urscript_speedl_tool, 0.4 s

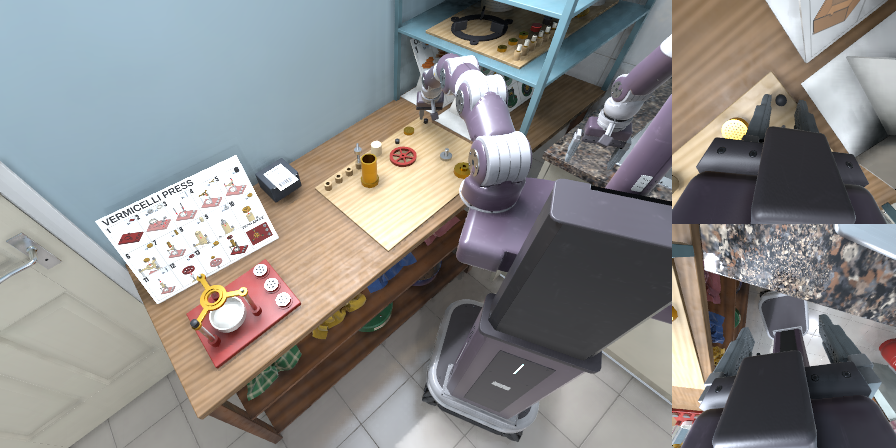R 631 768 750, 0 100 0, 91 0 -41, 94. L 260 896 1192, 5 93 37, 99 1 -15, 35. Base. Camera 948, -9 79 60, 99 12 0

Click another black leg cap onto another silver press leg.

speedl(in_tool([0.000, 0.000, 0.000, 0.00, 0.00, 0.00]), a=5) # right
rq_move(0) # right
speedl(in_tool([-0.019, -0.007, 0.048, 0.00, 0.00, 0.00]), a=5) # left
rq_move(159) # left
set_base([0.000, 0.000, 0.000])
